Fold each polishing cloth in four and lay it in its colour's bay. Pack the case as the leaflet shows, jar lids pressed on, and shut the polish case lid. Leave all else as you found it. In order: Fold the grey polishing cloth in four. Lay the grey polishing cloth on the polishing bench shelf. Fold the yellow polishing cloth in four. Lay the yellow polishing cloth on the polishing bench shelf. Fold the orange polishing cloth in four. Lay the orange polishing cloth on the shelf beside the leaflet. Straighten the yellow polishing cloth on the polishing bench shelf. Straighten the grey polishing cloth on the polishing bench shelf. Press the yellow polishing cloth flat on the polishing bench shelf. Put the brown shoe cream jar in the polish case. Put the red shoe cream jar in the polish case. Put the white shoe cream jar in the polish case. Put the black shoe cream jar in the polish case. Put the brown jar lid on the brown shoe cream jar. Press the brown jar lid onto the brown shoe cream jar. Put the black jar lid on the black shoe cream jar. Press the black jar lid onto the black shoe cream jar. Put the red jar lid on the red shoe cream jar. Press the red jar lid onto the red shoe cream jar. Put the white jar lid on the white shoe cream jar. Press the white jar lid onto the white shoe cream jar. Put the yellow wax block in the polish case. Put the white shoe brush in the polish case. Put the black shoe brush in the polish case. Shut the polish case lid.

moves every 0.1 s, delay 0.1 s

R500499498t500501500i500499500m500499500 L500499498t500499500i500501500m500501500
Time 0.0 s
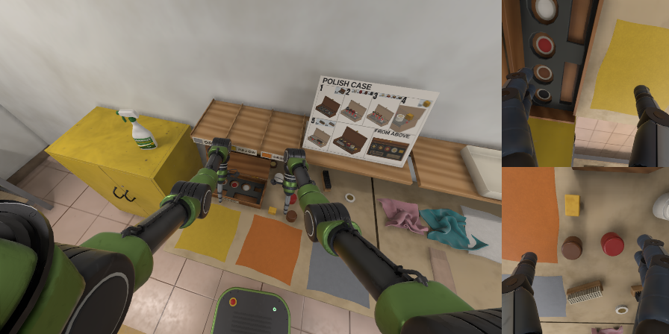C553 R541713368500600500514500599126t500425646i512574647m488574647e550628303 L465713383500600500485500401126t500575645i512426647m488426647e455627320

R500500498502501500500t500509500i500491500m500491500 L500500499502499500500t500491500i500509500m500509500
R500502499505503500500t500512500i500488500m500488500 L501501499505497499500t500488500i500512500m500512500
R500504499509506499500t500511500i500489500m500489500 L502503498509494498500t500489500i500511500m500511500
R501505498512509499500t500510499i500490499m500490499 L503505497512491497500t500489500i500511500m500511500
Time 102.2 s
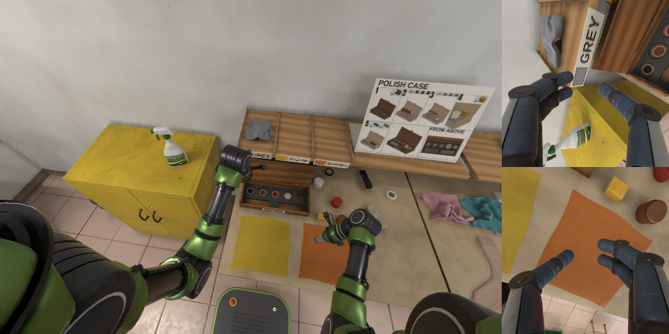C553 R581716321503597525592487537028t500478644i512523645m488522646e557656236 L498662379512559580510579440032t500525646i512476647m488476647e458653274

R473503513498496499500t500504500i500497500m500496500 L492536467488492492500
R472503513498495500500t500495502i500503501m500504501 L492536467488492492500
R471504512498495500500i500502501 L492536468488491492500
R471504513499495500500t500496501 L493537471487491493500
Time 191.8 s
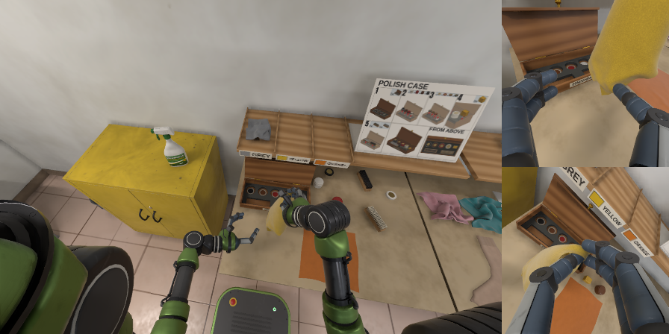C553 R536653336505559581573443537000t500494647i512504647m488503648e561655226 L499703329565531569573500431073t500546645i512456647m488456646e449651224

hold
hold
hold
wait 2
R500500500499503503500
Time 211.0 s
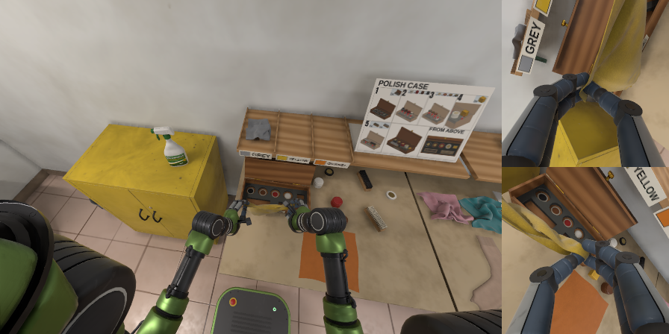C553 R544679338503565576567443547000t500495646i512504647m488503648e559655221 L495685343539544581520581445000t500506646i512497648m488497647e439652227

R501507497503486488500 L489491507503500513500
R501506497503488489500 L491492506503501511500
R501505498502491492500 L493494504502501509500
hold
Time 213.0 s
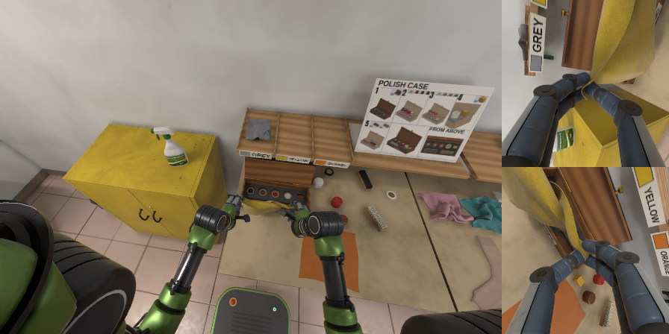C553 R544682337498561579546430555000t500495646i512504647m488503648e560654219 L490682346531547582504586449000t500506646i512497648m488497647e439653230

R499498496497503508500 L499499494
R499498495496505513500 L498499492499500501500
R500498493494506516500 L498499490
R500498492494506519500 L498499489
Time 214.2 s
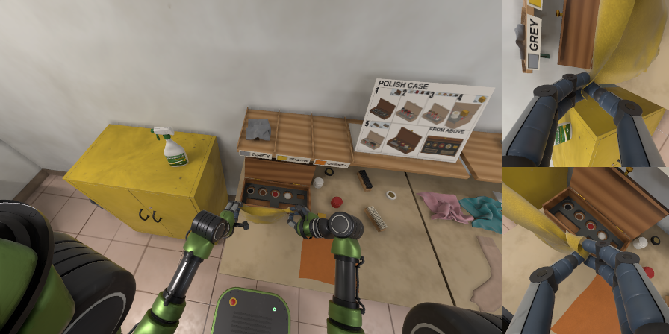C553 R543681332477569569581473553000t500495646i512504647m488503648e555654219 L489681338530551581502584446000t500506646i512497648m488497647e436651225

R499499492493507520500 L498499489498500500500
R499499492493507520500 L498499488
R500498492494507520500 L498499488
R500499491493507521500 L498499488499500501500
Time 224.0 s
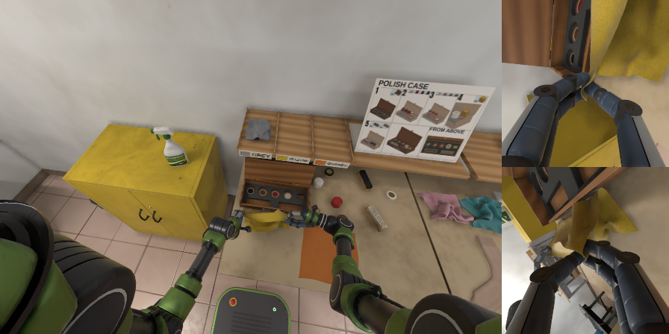C553 R547727344427565522552574458000t500495646i512505648m488503647e569652261 L490728350529556577500581441000t500506646i512497648m488497647e444655240

hold
R499491496 L499492498
R498481494 L499483496
R497472490 L499471494
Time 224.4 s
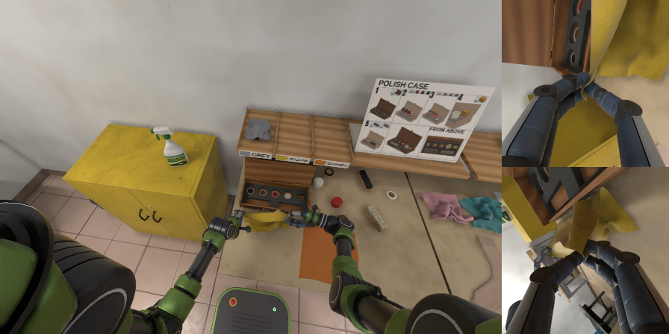C553 R547726343427565522553574458000t500495646i512505648m488503647e568653260 L490727349529556577500581441000t500506646i512497648m488497647e444655240

R497465488 L499463493
R497460487 L499458492499500500500
R497457487 L499456491
R496456487 L500456491
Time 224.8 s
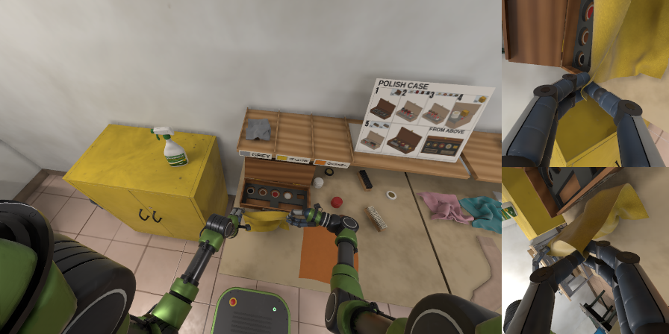C553 R546715340427565522553574458000t500495646i512505648m488503647e564655251 L490715347529557577500580441000t500506646i512497648m488497647e442654236

R496456487 L499456490
R496457486 L498457489
R497457485 L498457487
R497458485 L497458486
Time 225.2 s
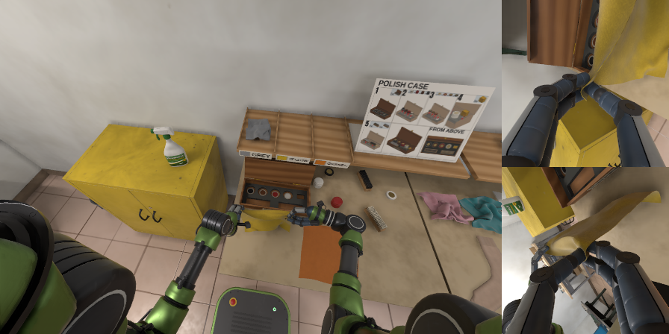C553 R545701336427565522553574457000t500495646i512505648m488503647e560656241 L489701344529557577500580440000t500506646i512497648m488497647e440653232

R498460484 L497460485
R497463481 L497463482
R497468476 L497469478
R495475471 L496475472
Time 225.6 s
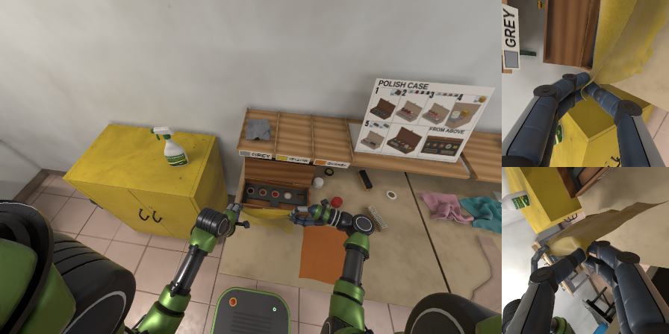C553 R544689331427565522553574457000t500495646i512505648m488503647e557656235 L488689339529557577500580440000t500506646i512497648m488497647e438652229

R494481466 L495481467
R493488461 L494487462
R493492458 L493492458
R493495456 L493495456
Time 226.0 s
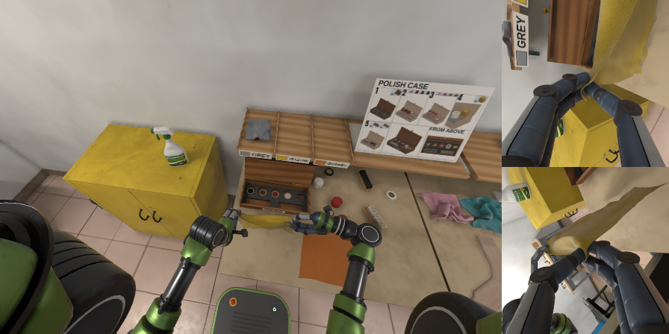C553 R543683320427565522553574458000t500495646i512505648m488503647e552655226 L487683329528557577500580440000t500506646i512497648m488497647e433649222

R493496457 L493497456
R494497464 L494498463
R496498472 L495499471
R498499483 L497499483
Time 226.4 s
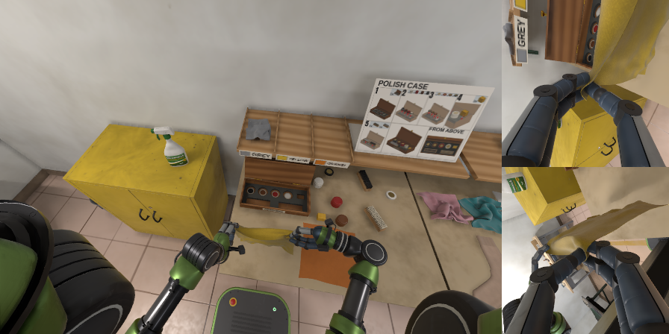C553 R541682308427565522552574458000t500495646i512505648m488503647e545653217 L485682316528557577500580440000t500506646i512497648m488497647e423643213

hold
hold
hold
hold
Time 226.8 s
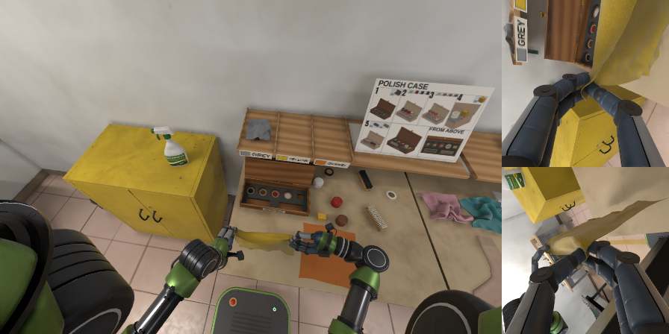C553 R541681305427565522552574458000t500495646i512505648m488503647e542652214 L485682313529557577500580440000t500506646i512497648m488497647e418640211

hold
hold
R500500500
hold
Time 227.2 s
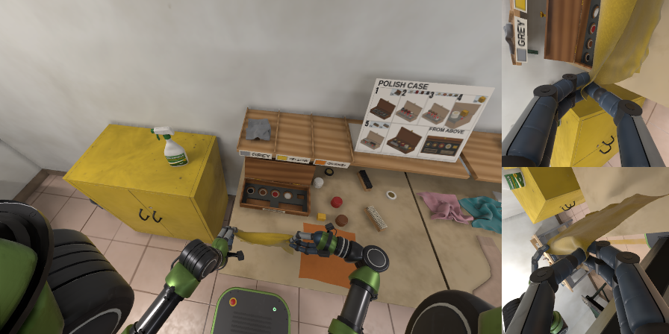C553 R540681304427565522552574458000t500495646i512505648m488503647e542652214 L485682313529557577500580440000t500506646i512497648m488497647e418640211

hold
hold
B494500500
B482500500
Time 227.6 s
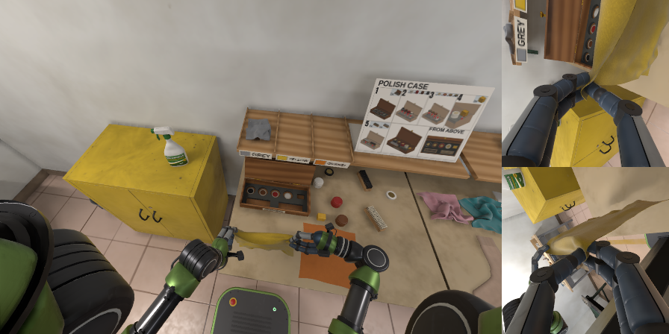C553 R540682305427565522552574458000t500495646i512505648m488503647e542652214 L485682313529557577500580440000t500506646i512497648m488497647e418640211

B467500500
B456500499
B448500499
B446500499
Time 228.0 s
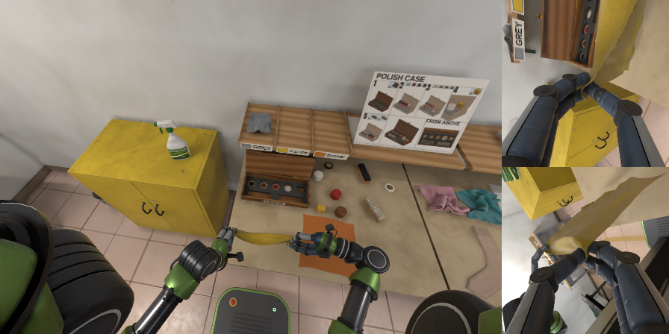C554 R537681296427565521553574458000t500495646i512505648m488503647e539650208 L481681304528557577500580440000t500506646i512497648m488497647e415639204

B449500500
L501501504 B457500500
B468500500
B482500499
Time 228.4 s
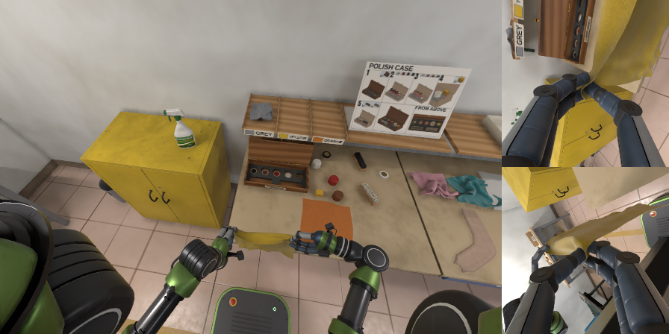C553 R540681300427564522553574458000t500495646i512505648m488503647e542652213 L484682308528557577501581441000t500506646i512497648m488497647e418640209

hold
hold
hold
hold
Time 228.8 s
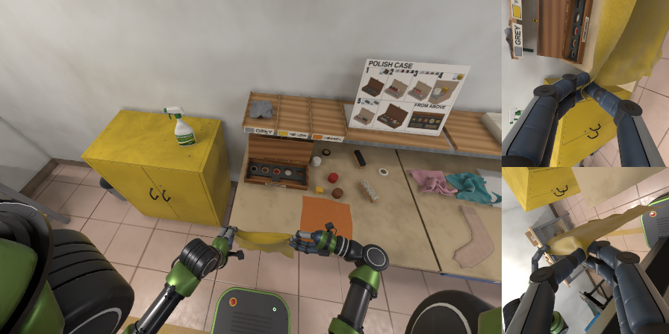C553 R537682304427565522552574457000t500495646i512505648m488503647e539652213 L481683312529557577500580440000t500506646i512497648m488497647e415641210

hold
hold
hold
hold
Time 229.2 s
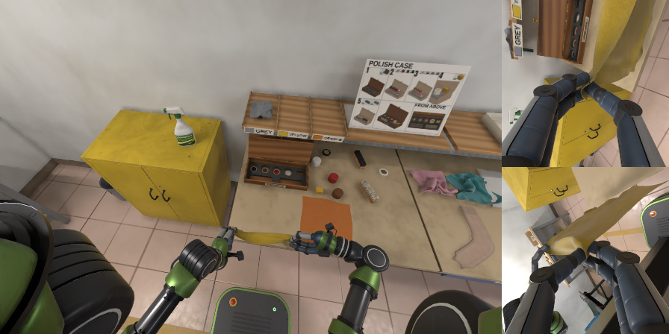C554 R540682301427565521553574458000t500495646i512505648m488503647e542652211 L484682308528557577501580440000t500506646i512497648m488497647e418640206

hold
hold
hold
hold
